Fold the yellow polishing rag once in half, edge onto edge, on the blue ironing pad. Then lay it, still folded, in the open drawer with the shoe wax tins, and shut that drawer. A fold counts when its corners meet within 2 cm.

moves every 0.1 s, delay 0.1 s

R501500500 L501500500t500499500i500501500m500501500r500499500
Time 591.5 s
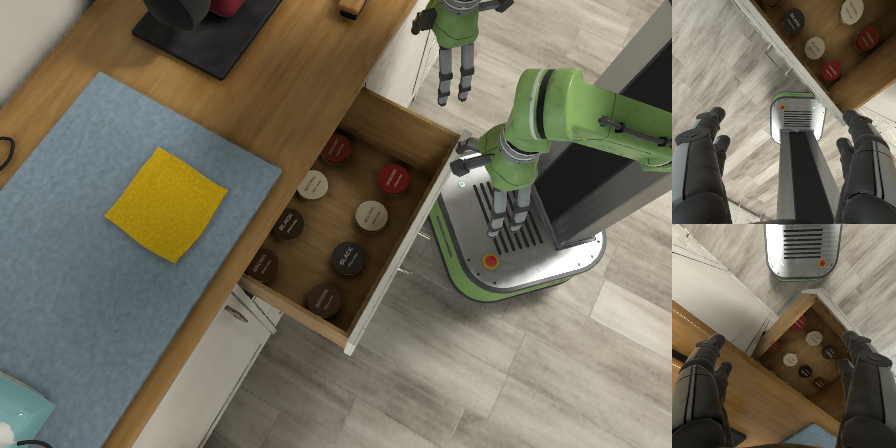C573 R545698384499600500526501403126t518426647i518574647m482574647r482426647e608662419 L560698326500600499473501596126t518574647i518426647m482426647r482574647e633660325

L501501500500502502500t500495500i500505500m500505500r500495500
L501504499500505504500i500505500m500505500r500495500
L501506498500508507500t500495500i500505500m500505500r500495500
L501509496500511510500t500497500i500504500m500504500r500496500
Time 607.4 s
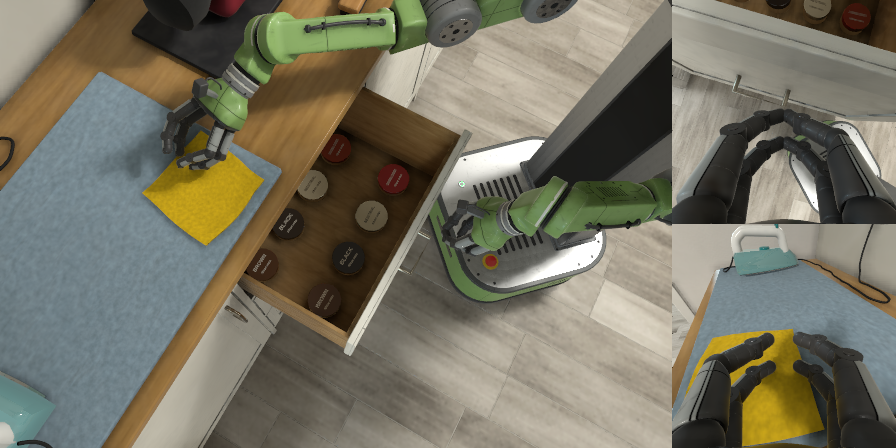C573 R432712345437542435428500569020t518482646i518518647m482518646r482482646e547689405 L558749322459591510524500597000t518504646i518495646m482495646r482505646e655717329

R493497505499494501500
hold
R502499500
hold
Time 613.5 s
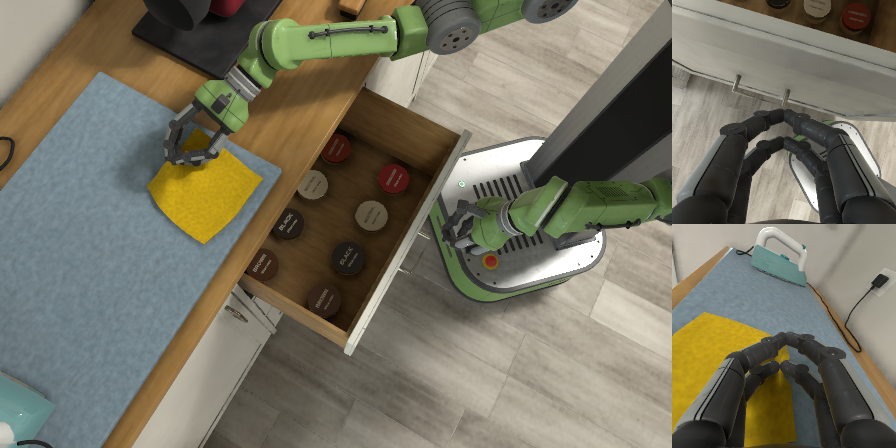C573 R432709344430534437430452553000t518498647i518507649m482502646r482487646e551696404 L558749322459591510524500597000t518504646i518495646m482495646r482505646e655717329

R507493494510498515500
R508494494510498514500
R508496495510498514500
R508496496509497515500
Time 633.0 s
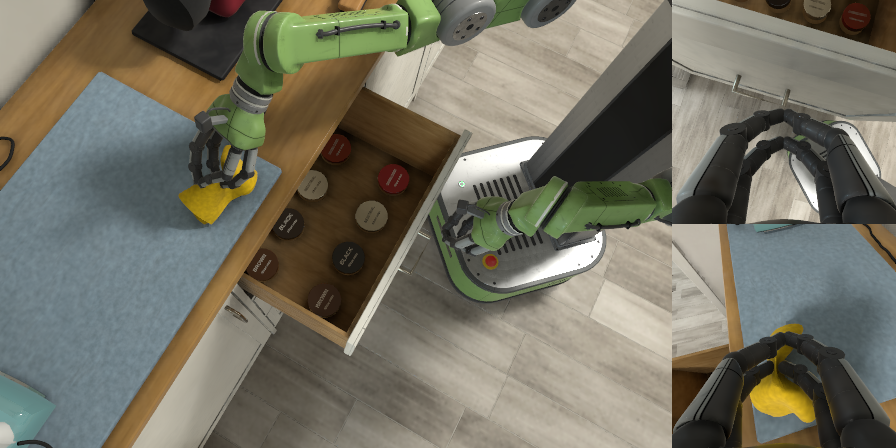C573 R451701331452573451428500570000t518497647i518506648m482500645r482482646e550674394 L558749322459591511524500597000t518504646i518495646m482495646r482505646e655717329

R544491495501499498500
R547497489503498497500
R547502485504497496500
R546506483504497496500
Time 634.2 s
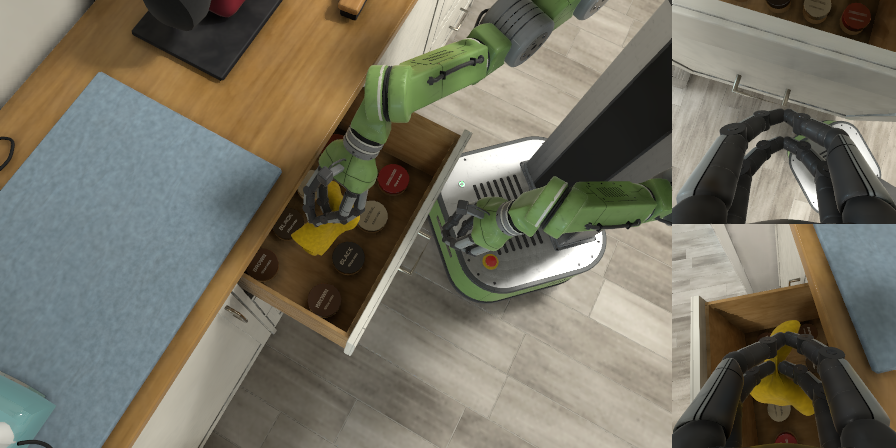C573 R494722320461581455424500565000t518497647i518506648m482500645r482482646e578691395 L558749322459591510524500597000t518504646i518495646m482495646r482505646e655717329

R502547502
R503549502
R502550500
R501548499
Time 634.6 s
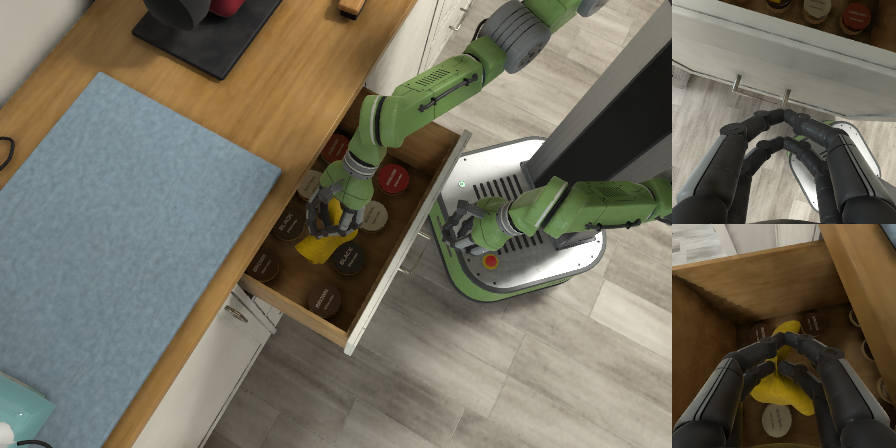C573 R495743321462581455424500565000t518497647i518506648m482500645r482482646e580699397 L558749322459591510524500597000t518504646i518495646m482495646r482505646e655717329

R500539498
R500526499
R501512500
hold
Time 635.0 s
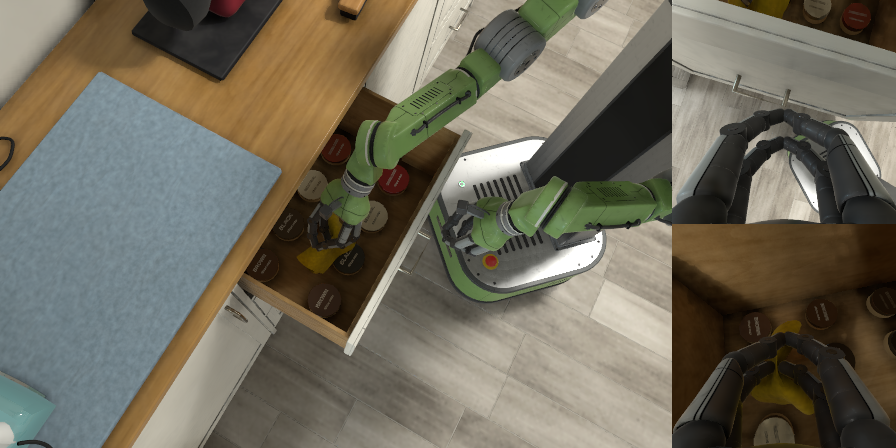C573 R495760320462581455424500565000t518497647i518506648m482500645r482482646e580705397 L558749322459591510524500597000t518504646i518495646m482495646r482505646e655717329

hold
hold
hold
hold
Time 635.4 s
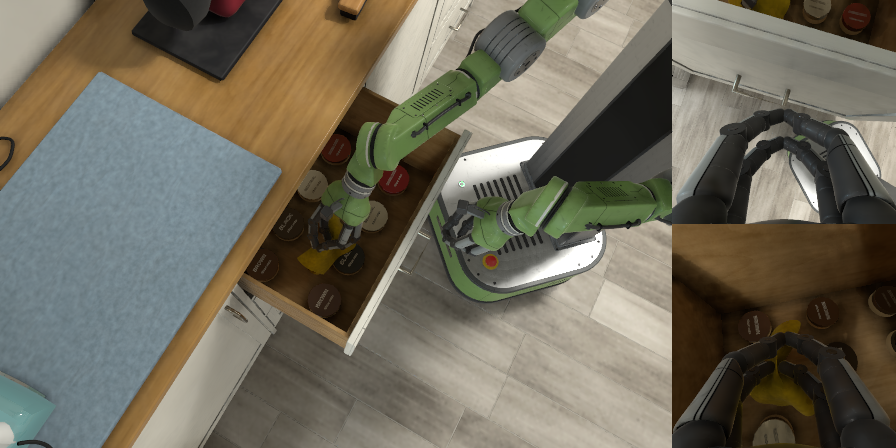C573 R495761320461581455424500565000t518497647i518506648m482500645r482482646e580705397 L558749322459591510524500597000t518504646i518495646m482495646r482505646e655717329

hold
R499506500501499502500
R498515500502499504500
R497523499502498505500
R495527498503497506500
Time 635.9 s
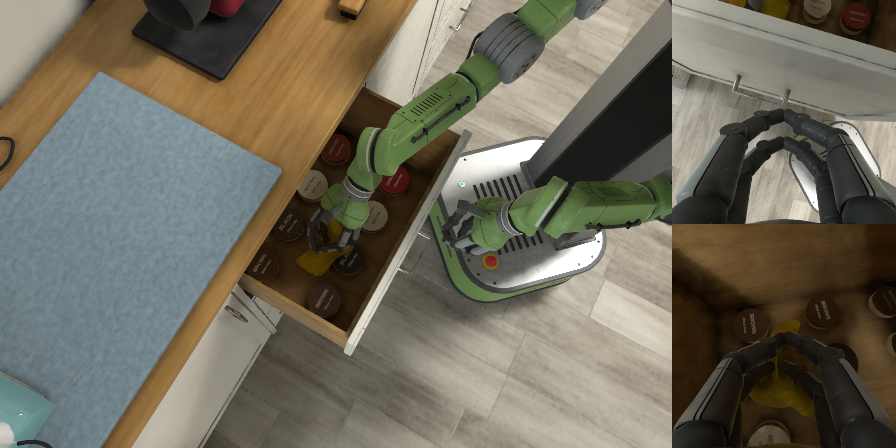C573 R494766320459580456423496564000t518497647i518506648m482500645r482482646e580706396 L558749322459591510524500597000t518504646i518495646m482495646r482505646e655717329

R490522496503498506500
R486516495502498505500
R484513494501498504500
R484512495501499503500
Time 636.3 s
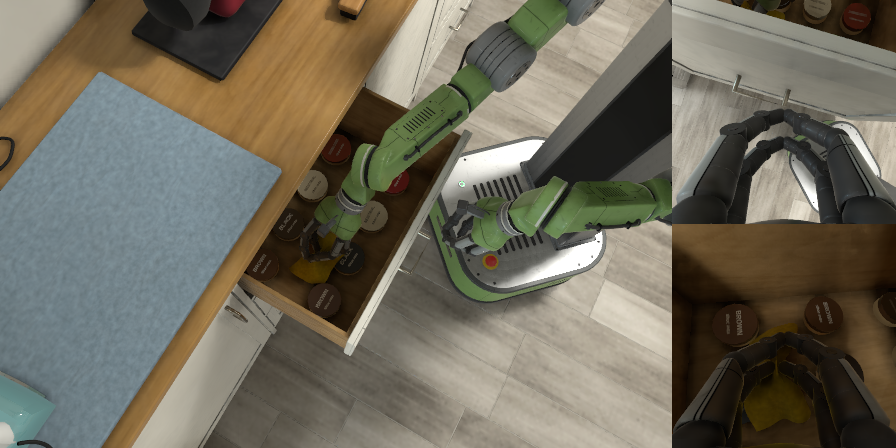C573 R488775318455579458422488561000t518497647i518506648m482500645r482482646e576708393 L558749322459591510524500597000t518504646i518495646m482495646r482505646e655717329

R485511497501499503500
R487511499501499503500
R489512501
R490512501
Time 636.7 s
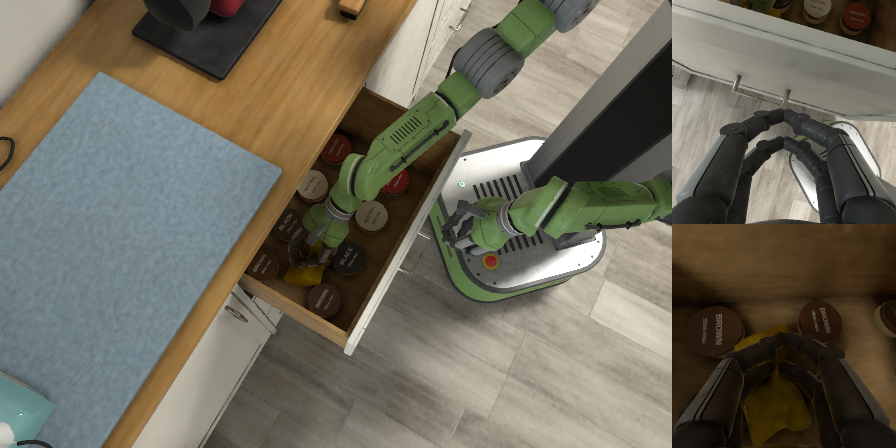C573 R482781316453577458421484559000t518497647i518506648m482500645r482482646e570707389 L558749322459591510524500597000t518504646i518495646m482495646r482505646e655717329

R493509502500500501500
R495506503
R498504503
R500504502501500500500
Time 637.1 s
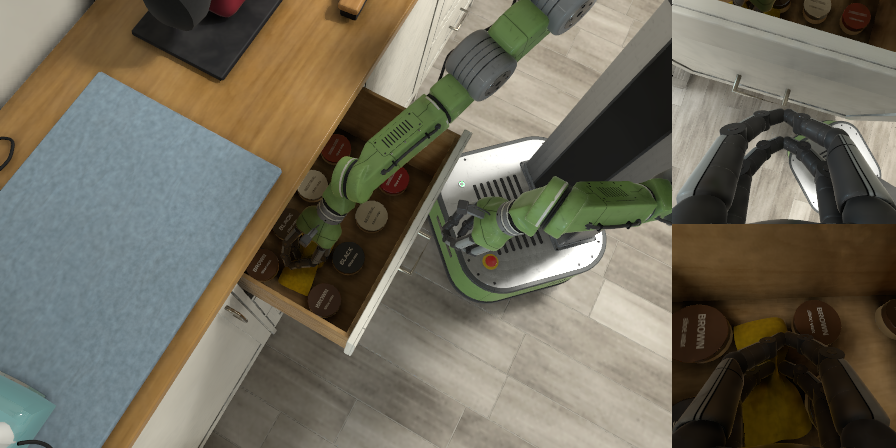C573 R478784317452577458421483560000t518497647i518506648m482500645r482482646e566706387 L559749322459591510524500597000t518504646i518495646m482495646r482505646e655717329

hold
hold
R501501502t500528481i500458468
R501498502t500520487i500467477m500477483r500530485
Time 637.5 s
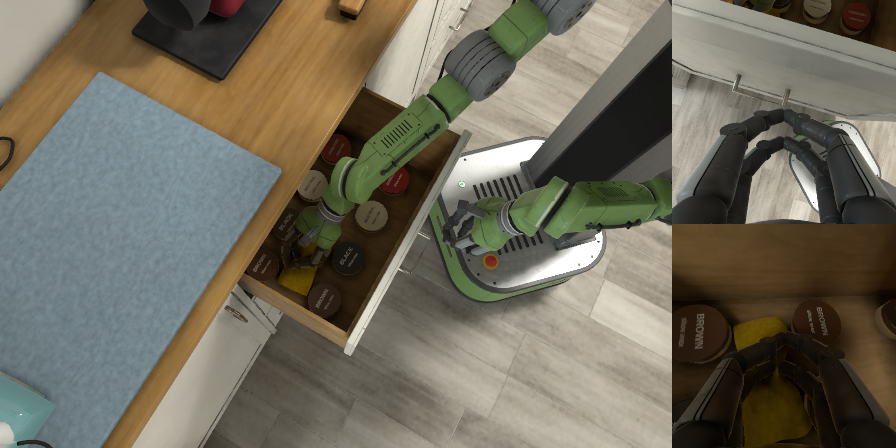C573 R478784317452577458421483559000t518497647i518506648m482500645r482482646e565705387 L559749322459591510524500597000t518504646i518495646m482495646r482505646e655717329

R500496502t500500496i500491492m500499496r500514495
R501494501t500485499i500512497m500518501r500499500
R503488500t500484500i500516499m500520502r500496501
R504482499m500519502r500494502
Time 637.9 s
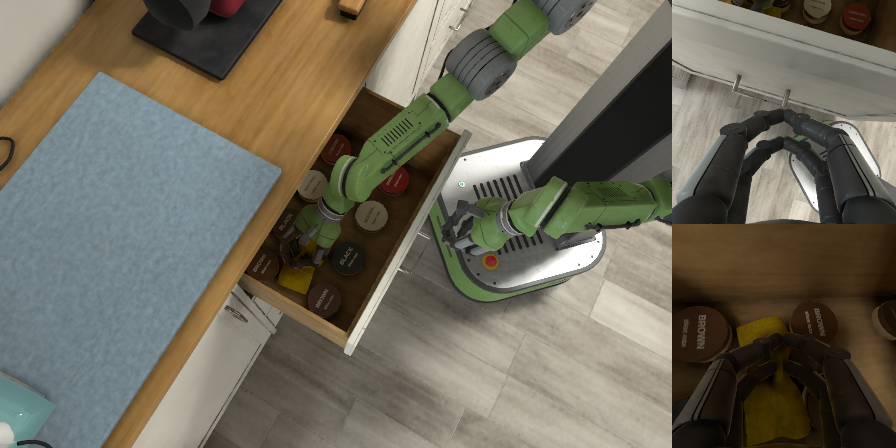C573 R478782317452578459421483559004t518488645i518509645m482510645r482484645e566705387 L558749322459591511524500597000t518504646i518495646m482495646r482505646e655717329

R506473498499500500500m500510501r500496501
R508465498498500499500m500503500
R513458500497502497500m500499500
R519453501495503494500m500498500
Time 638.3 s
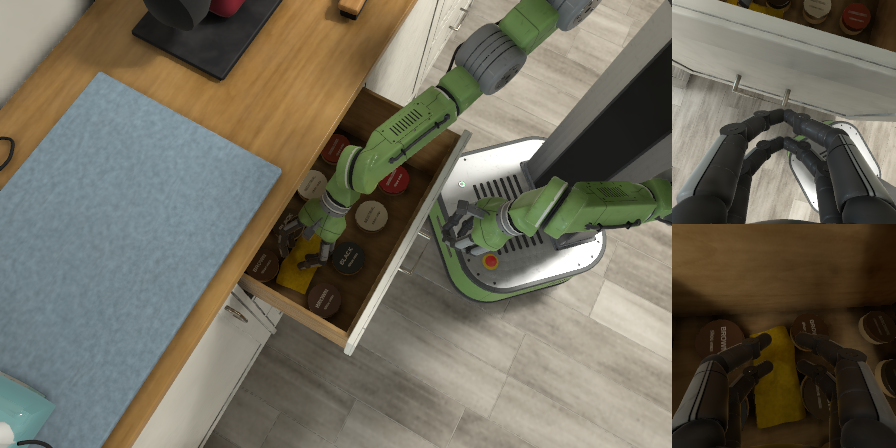C573 R481769316453577457421485560026t518479646i518521646m482523647r482479647e570705390 L558749322459591511524500597000t518504646i518495646m482495646r482505646e655717329

R520449503494503493500
R518447505494503494500
R515448509496502495500
R511448512498501496500
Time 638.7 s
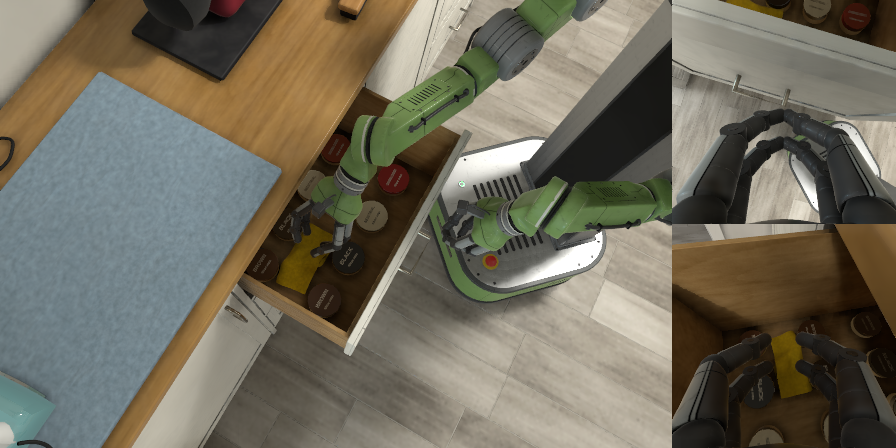C573 R490747318457577453424497565026t518479646i518521646m482521647r482479647e578701395 L558749322459591511524500597000t518504646i518495646m482495646r482505646e655717329

R507447515
R505446517499500499500
R503447518
R501448517e496484502
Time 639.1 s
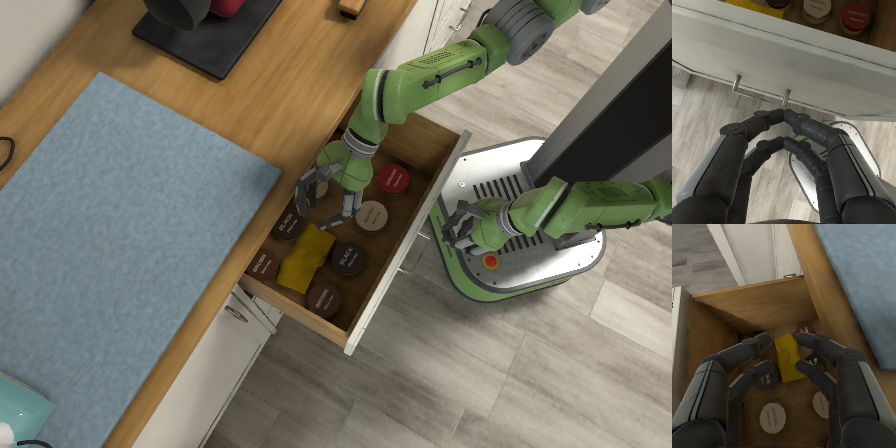C573 R493724324458577452424500565026t518479646i518521646m482521647r482479647e580695399 L558749322459591511524500597000t518504646i518495646m482495646r482505646e655717329

R502447518e492489500 Le500499500
R503449518e492490500
R503457516
R503468514
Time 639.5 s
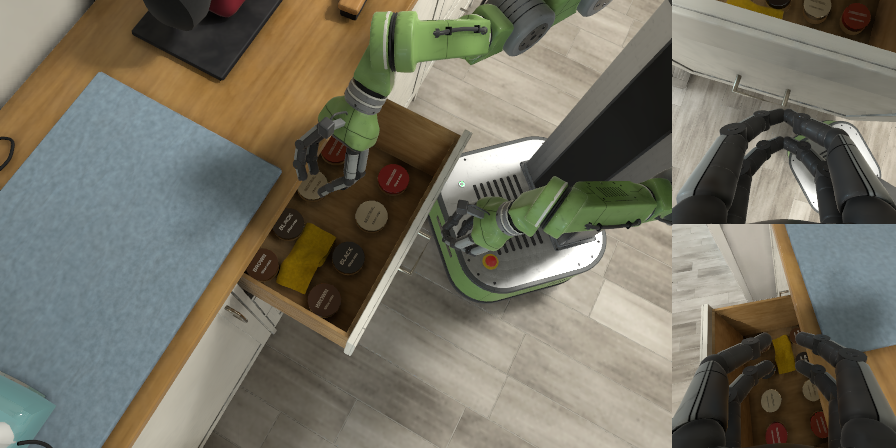C573 R494702332458577451424500565026t518479646i518521646m482521647r482479647e578690400 L558749322459591510524500597000t518504646i518495646m482495646r482505646e655717329

R502482508
R501494503
hold
Re492510495
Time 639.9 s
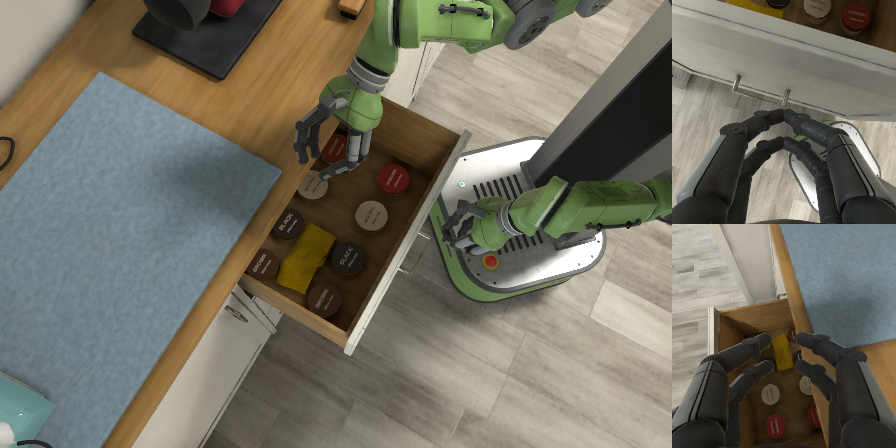C573 R494696335459577452424500565026t518479646i518521646m482521647r482479647e578686400 L558749322459591510524500597000t518504646i518495646m482495646r482505646e655717329

hold
hold
R501509494501500499500t500497500i500503500m500503500r500498500
R501521486502500499500
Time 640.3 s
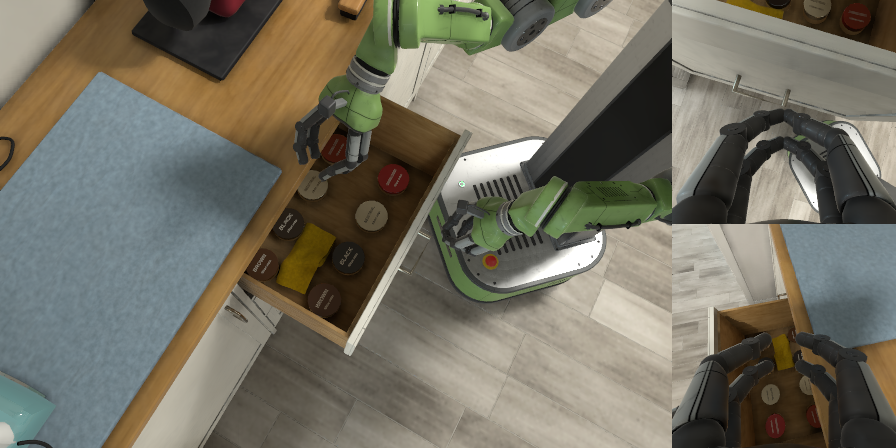C573 R494696334459577452424500565026t518479646i518521646m482521647r482479647e577687400 L558749322459591510524500597000t518504646i518495646m482495646r482505646e655717329

R502532480503499498500t500498500i500502500m500502500
R503540477503499498500
R502546478502499498500
R499548481
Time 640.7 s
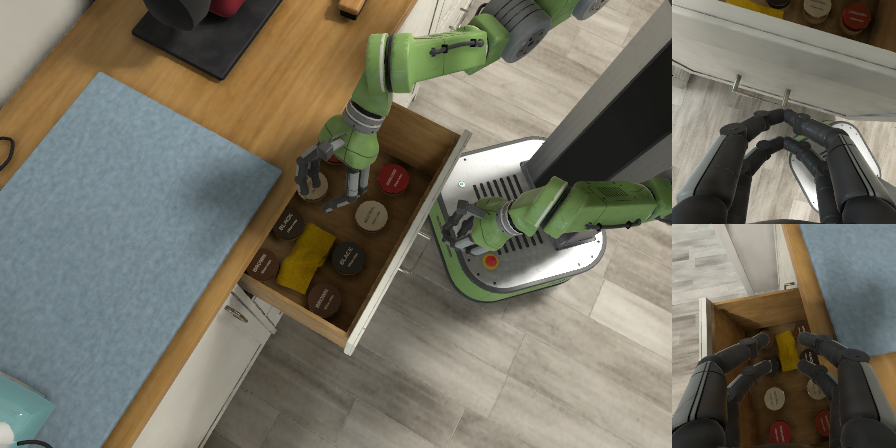C573 R495712325462581455423500564031t518476647i518523646m482523647r482477647e577690397 L558749322459591510524500597000t518504646i518495646m482495646r482505646e655717329

R497550486500500500500
R496551489
R494552491
R492552491
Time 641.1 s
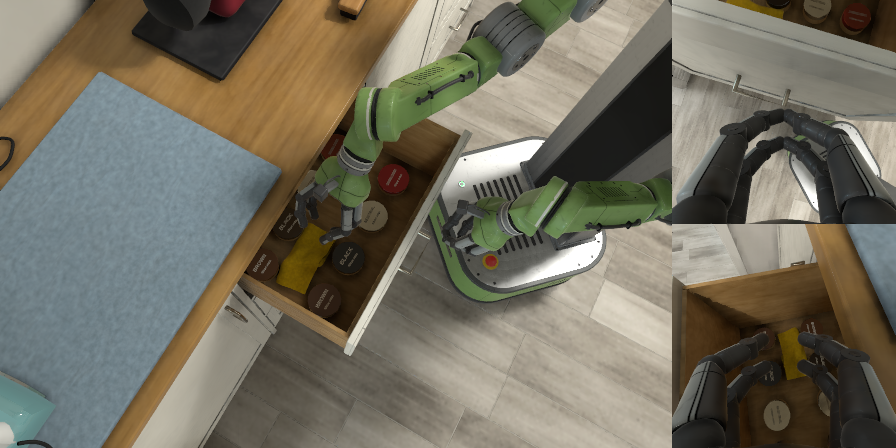C573 R493735319463582456423500564031t518476647i518523646m482523647r482477647e576697394 L558749322459591510524500597000t518504646i518495646m482495646r482505646e655717329

R492551492
R492549493
R488544498
R483539503500500501500
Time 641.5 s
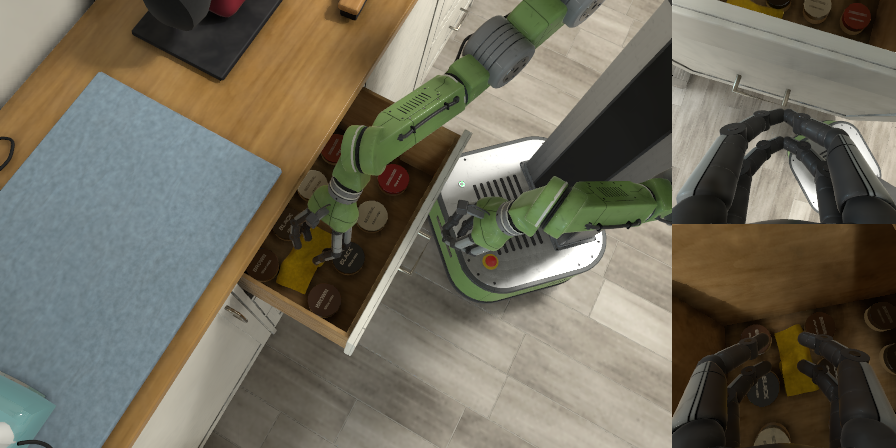C573 R489755315464582456423500564031t518476647i518523646m482523647r482477647e573702392 L558749322459591510524500597000t518504646i518495646m482495646r482505646e655717329

R481537505
R482536505
R486532504
R490527503
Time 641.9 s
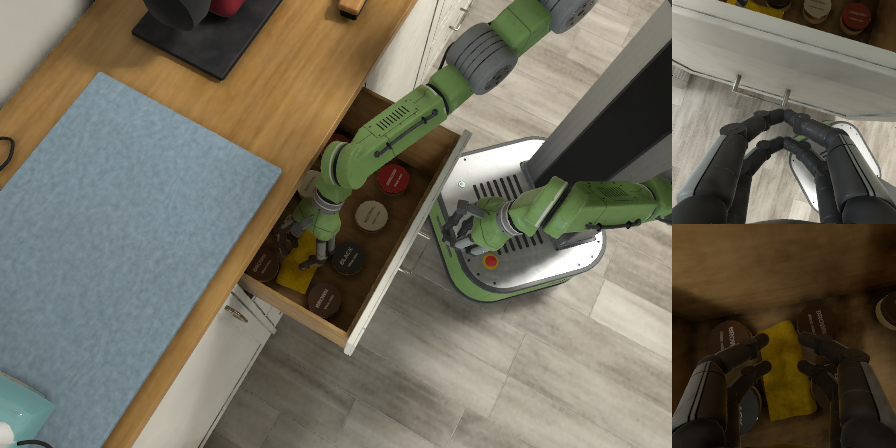C573 R481774317464582456423500564031t518476647i518523646m482523647r482477647e566703389 L558749322459591510524500597000t518504646i518495646m482495646r482505646e655717329

R494521503
R498514503
R500506502
hold
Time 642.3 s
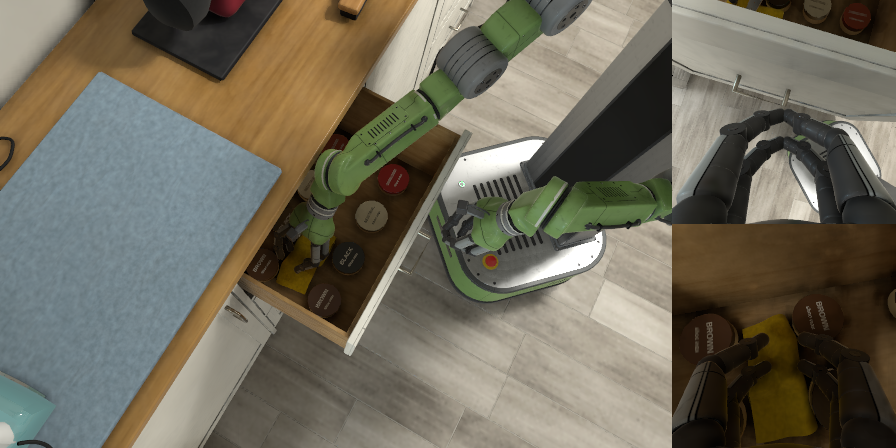C573 R479783317463582456423500564031t518476647i518523646m482523647r482477647e562703387 L558749322459591510524500597000t518504646i518495646m482495646r482505646e655717329

hold
R501499501
hold
R500500502
R500502502
R500503502
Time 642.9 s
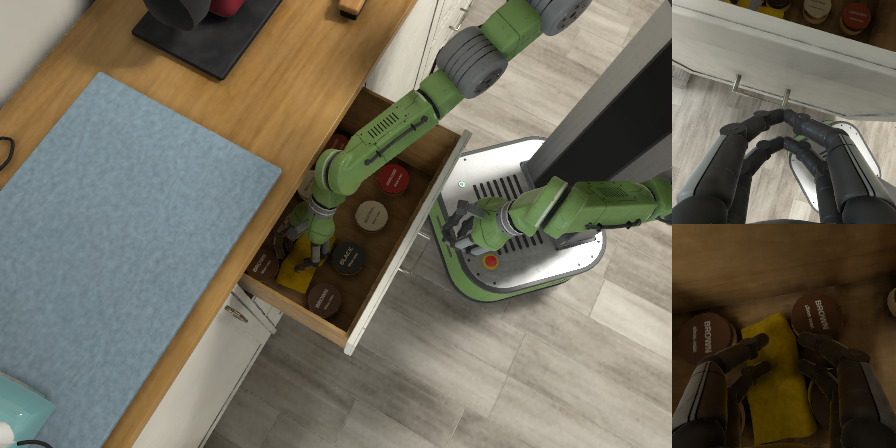C573 R478783318463582456423500564031t518476647i518523646m482523647r482477647e562703387 L558749322459591510524500597000t518504646i518495646m482495646r482505646e655717329

R500503502
R500503502
R500504501
R501504501
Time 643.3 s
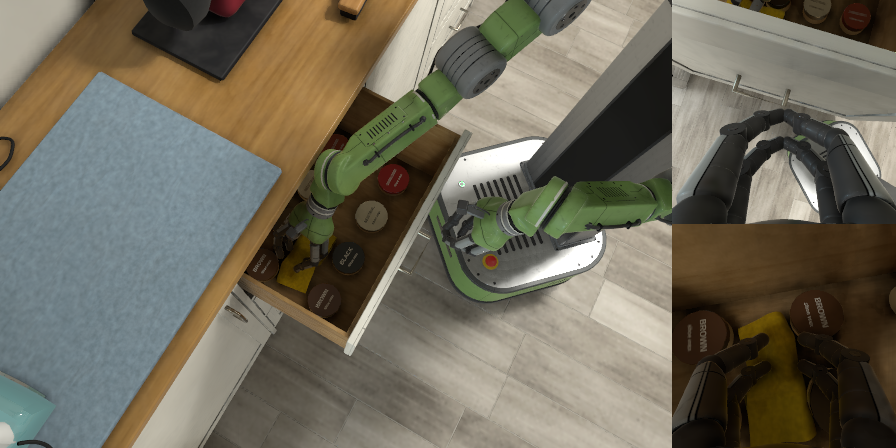C573 R478784318463582456423500564031t518476647i518523646m482523647r482476646e561703387 L558749322459591510524500597000t518504646i518495646m482495646r482505646e655717329

R501504501
R501505501
R501499501
hold
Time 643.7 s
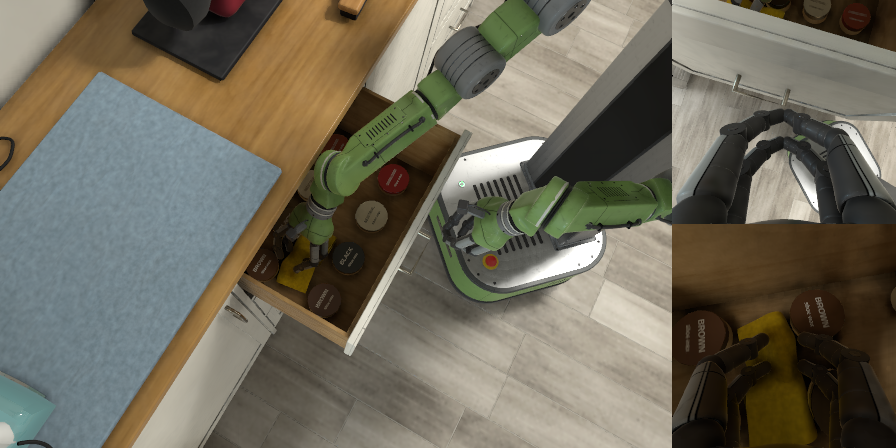C573 R478785318463582455423500564031t518476647i518523646m482523647r482477646e560703386 L559749322459591510524500597000t518504646i518495646m482495646r482505646e655717329

hold
Rr500500501
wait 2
R502502502
R502503503r500499501
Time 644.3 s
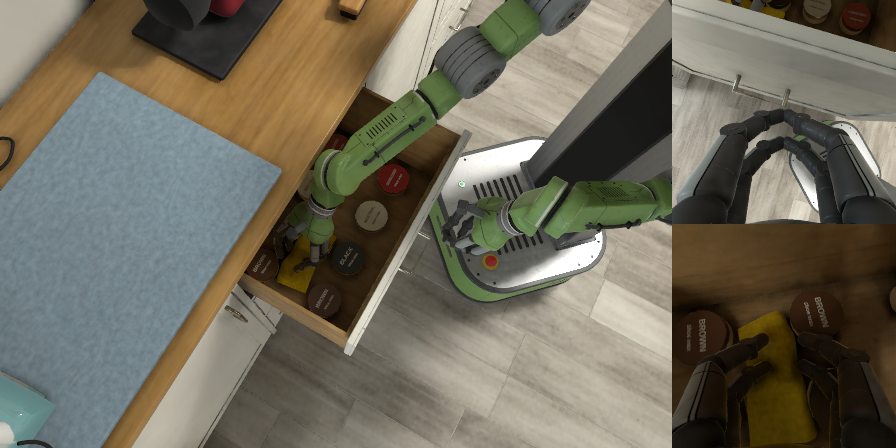C573 R478784318463582456423500564031t518476647i518523646m482523647r482477647e561703387 L558749322459591510524500597000t518504646i518495646m482495646r482505646e655717329

hold
R502503502
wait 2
Rt500505500i500495500m500495500r500506500
hold
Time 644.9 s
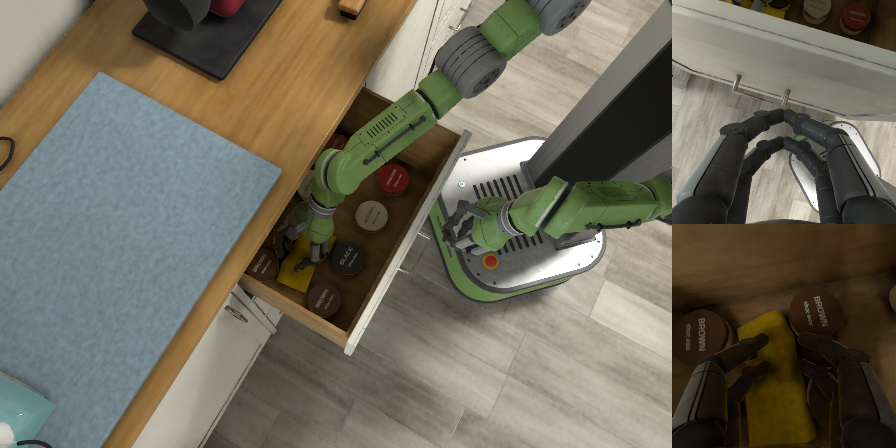C573 R478785318463581455423500564031t518476647i518523646m482523647r482476647e561704387 L558749322459591510524500597000t518504646i518495646m482495646r482505646e655717329

Rt500505500m500495500r500506499
Rt500505500i500495500m500495500r500506499
Rt500505500i500495500m500495500r500506500
Rt500505500m500495500
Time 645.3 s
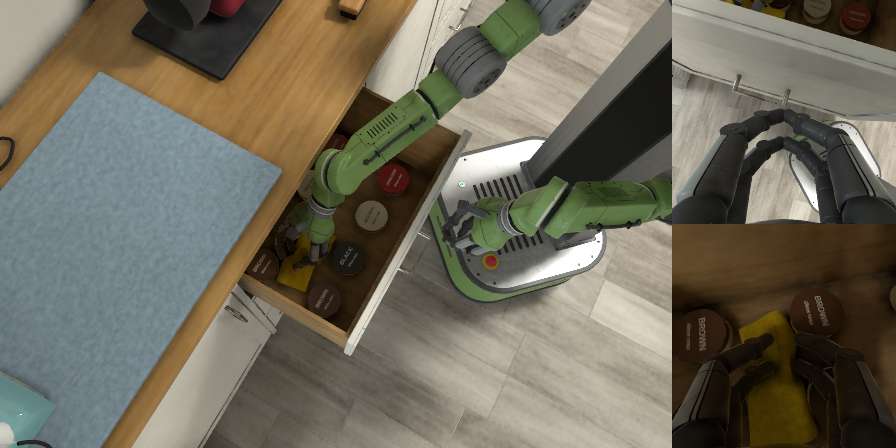C573 R478785318463581455423500564020t518483646i518518646m482518647r482481646e561704387 L559749322459591510524500597000t518504646i518495646m482495646r482505646e655717329

Rt500505500i500495500m500495500r500505500
Rt500505500i500495500m500495500r500506500
Rt500505500i500495500m500494500
Rt500505500i500495500m500494499r500501499
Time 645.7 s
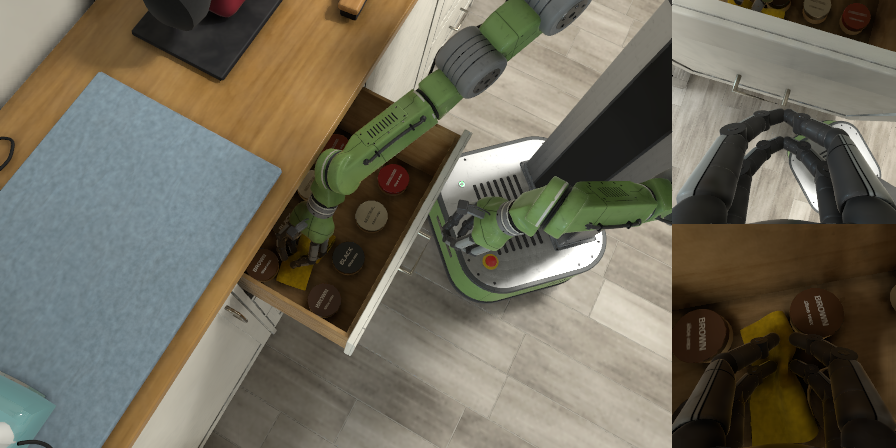C573 R478785318463581455423500564007t518489647i518513647m482513647r482484647e561704387 L559749322459591510524500597000t518504646i518495646m482495646r482505646e655717329

Rt500505500i500495500m500493499r500500499
Rt500505500i500495500m500493499
Rt500505500i500495500m500494499
Rt500506499i500494499m500493499r500500501
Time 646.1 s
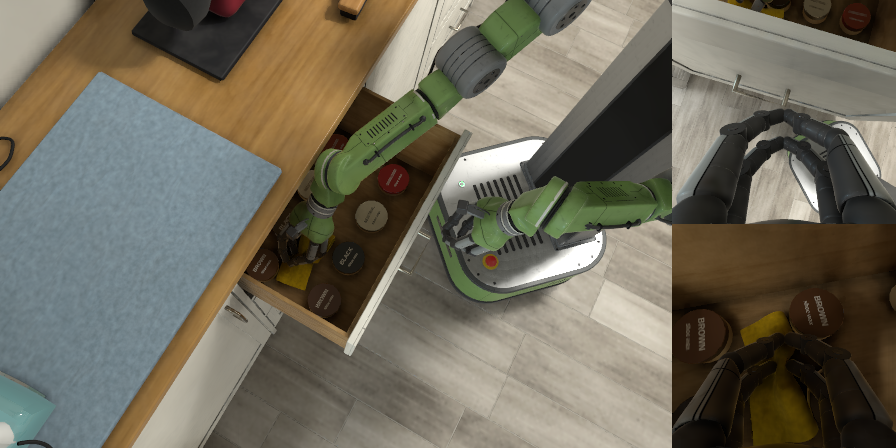C573 R478785319463581455423500564000t518494647i518508647m482509647r482484646e561704387 L558749322459591510524500597000t518504646i518495646m482495646r482505646e655717329

Rt500505499i500493499m500493499r500500501
Ri500492499m500493499r500501500
Rt500506497i500491496m500492496r500506498
Rt500517491i500477487m500479488r500521491
Rt500526484i500465476m500467477r500534482
Rt500530480i500459469m500461471r500540476
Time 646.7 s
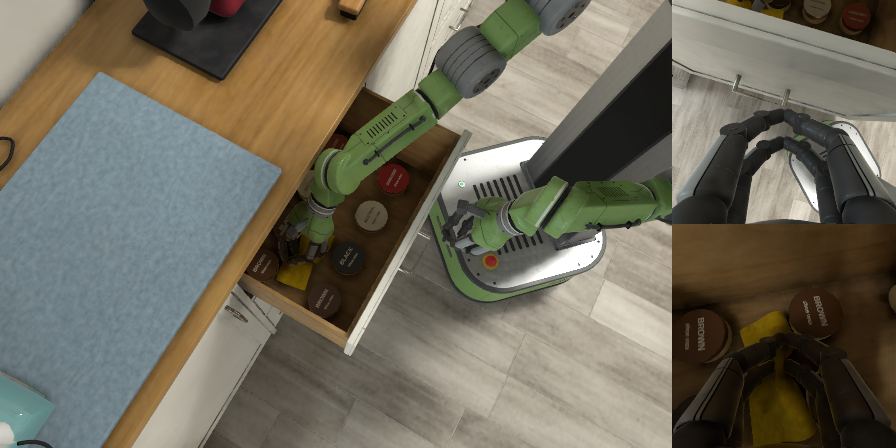C573 R478785319463581456423500564000t518497647i518507648m482505647r482484646e561704387 L558749322459591510524500597000t518504646i518495646m482495646r482505646e655717329

Rr500539477
Ri500459470
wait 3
R503496500
R505490500
R506482498
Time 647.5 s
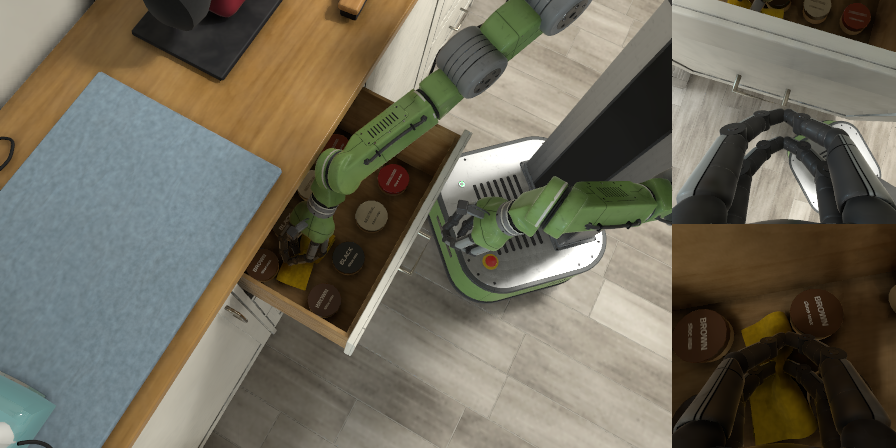C573 R479784319463582456423500564000t518498647i518507648m482505647r482485646e561704387 L558749322459591510524500597000t518504646i518495646m482495646r482505646e655717329

R506475496
R507474495
R508475494
R510475492
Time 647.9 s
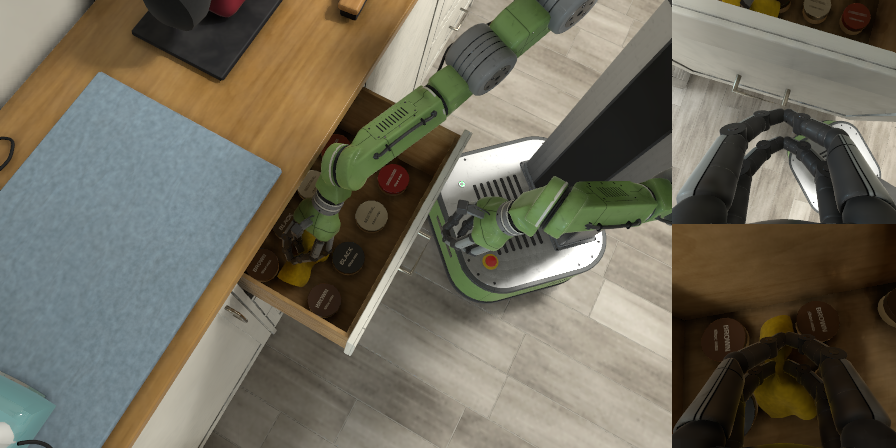C573 R482774317463582456423500564000t518498647i518507648m482504647r482485646e566704389 L558749322459591511524500597000t518504646i518495646m482495646r482505646e655717329

R512475490499500500500
R515477490
R519479489
R523483487
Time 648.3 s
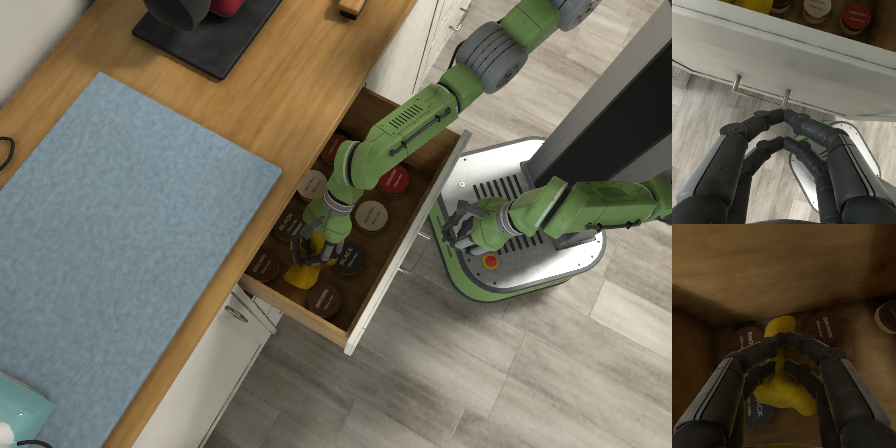C573 R487763312463581455423500564000t518498647i518507648m482504647r482485646e570703389 L558749322459591511524500597000t518504646i518495646m482495646r482505646e655717329

R524489486
R521495487499500501500
R516499490
R509501495500499500500
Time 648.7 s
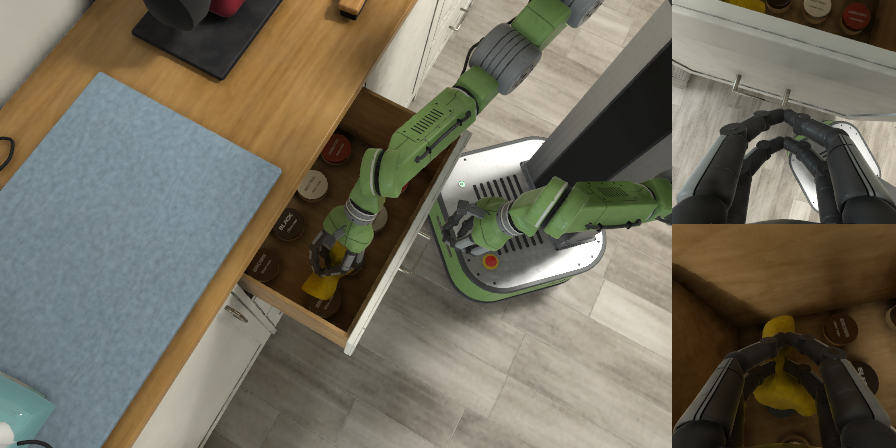C573 R497759306462580455423500564000t518498647i518507648m482504647r482485646e576703389 L558749322459591511524500597000t518504646i518495646m482495646r482505646e655717329

hold
hold
hold
hold
